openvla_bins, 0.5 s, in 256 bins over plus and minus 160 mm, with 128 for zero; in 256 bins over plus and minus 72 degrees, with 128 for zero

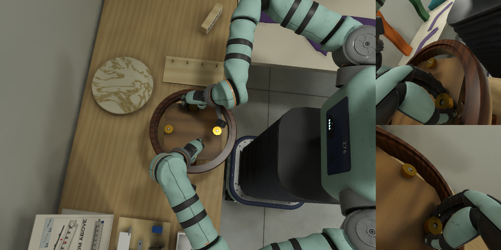R 19 -59 897, -2 26 97, -95 -31 6, 25, tips 9 21 104, 20 58 106, 5 58 105. L 18 90 859, -2 25 97, -62 76 -21, 26, tips 15 -18 105, 19 -56 105, 5 -57 104. Base. Camera 1841, 2 -25 -97

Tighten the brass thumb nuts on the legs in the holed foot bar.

128 129 128 130 104 36 117 130 123 128 128 132 128 128 134 128 128 129 128 129 104 36 112 127 131 128 128 124 129 128 125 129 128 128 128
